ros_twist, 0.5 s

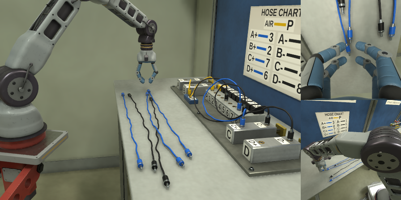R 813 -353 74, 0 0 -100, -21 98 0, 19, tips 18 -17 147, 18 18 147, -18 18 146, -18 -18 146. Base. Camera -469 -620 402, 93 18 -32, 19 -98 0

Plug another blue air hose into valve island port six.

twist: {linear: {x: -0.078, y: -0.034, z: -0.076}, angular: {x: 0.00, y: 0.02, z: 0.00}}
gripper: {position: 0.031}
thumb: {thumb_x: 0.000, thumb_y: -0.012, thumb_z: 0.000}
index: {index_x: 0.000, index_y: 0.012, index_z: 0.001}
middle: {middle_x: 0.000, middle_y: 0.012, middle_z: 0.001}
ring: {ring_x: 0.000, ring_y: -0.011, ring_z: 0.000}
cmd_vel: {linear: {x: 0.000, y: 0.000}, angular: {z: 0.000}}
